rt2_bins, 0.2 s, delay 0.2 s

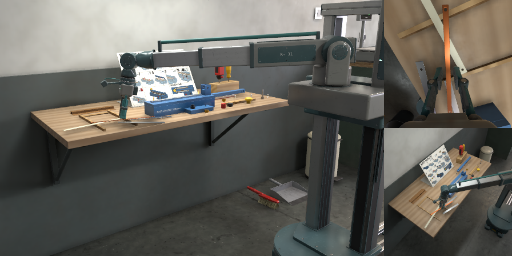R 694 -553 859, 19 -6 -98, -32 -95 0, 24. Base. Camera 1324 870 1227, -55 -79 -27, -82 57 -1

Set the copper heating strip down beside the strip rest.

0 128 128 127 128 128 128 191 128 128 128
